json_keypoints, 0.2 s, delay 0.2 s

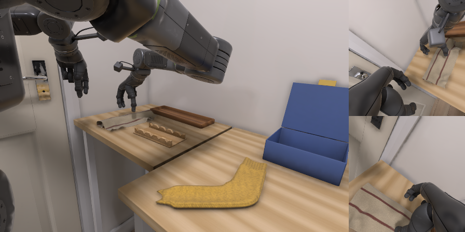R 564 -273 62, 0 1 -100, 83 56 1, 68, tips 15 5 125, 24 88 125, 6 88 125, -10 41 66, -21 39 59. L 428 -133 152, 0 0 -100, -100 -4 0, 38, tips 15 -21 124, 24 -74 126, 6 -73 126, -10 -40 66, -22 -39 59. Base. Camera -242 -285 273, 93 -22 -30, -22 -97 3
{"right": {"points": [564.0, -273.8, 181.7, 527.8, -297.6, 61.5, 600.9, -248.4, 62.0], "thumb": [14.8, 5.1, 124.5], "index": [23.9, 88.0, 125.5], "middle": [6.2, 88.5, 125.2], "ring": [-9.6, 40.6, 65.9], "little": [-21.4, 39.3, 59.4]}, "left": {"points": [428.0, -133.3, 271.6, 398.6, -134.3, 151.7, 456.5, -131.9, 151.5], "thumb": [15.0, -20.5, 124.2], "index": [23.5, -73.5, 125.7], "middle": [6.1, -73.3, 125.7], "ring": [-9.7, -40.0, 65.9], "little": [-21.6, -39.2, 59.3]}, "base": [0.0, 0.0, 0.000]}

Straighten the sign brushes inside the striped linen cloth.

{"right": {"points": [564.5, -272.0, 176.2, 528.4, -295.9, 56.0, 601.4, -247.3, 56.4], "index": [23.9, 88.2, 125.5], "middle": [6.2, 88.7, 125.2], "ring": [-9.6, 40.6, 66.0], "little": [-21.2, 39.3, 59.4]}, "left": {"points": [428.4, -133.4, 270.7, 399.0, -134.3, 150.8, 456.9, -132.0, 150.6], "thumb": [14.9, -20.6, 124.2], "ring": [-9.8, -40.2, 65.5], "little": [-21.3, -39.3, 58.8]}}
